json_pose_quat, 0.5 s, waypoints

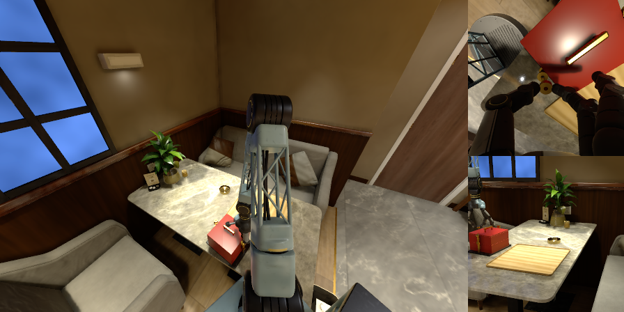R 391 -198 204, 1 0 -100, 90 -44 1, 21, tips 0 -23 175, 30 95 176, 0 21 177, -30 100 175. Base. Camera 11 151 1090, 67 -50 -55, -60 -80 0
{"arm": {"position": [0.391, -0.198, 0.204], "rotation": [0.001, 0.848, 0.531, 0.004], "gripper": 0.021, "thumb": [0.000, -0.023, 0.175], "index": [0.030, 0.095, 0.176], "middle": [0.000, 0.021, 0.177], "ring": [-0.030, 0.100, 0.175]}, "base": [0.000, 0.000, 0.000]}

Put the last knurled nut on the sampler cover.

{"arm": {"position": [0.383, -0.196, 0.182], "rotation": [0.000, 0.840, 0.542, -0.001], "gripper": 0.006, "thumb": [0.000, -0.015, 0.173], "index": [0.030, 0.094, 0.176], "middle": [0.000, 0.008, 0.173], "ring": [-0.030, 0.099, 0.175]}}
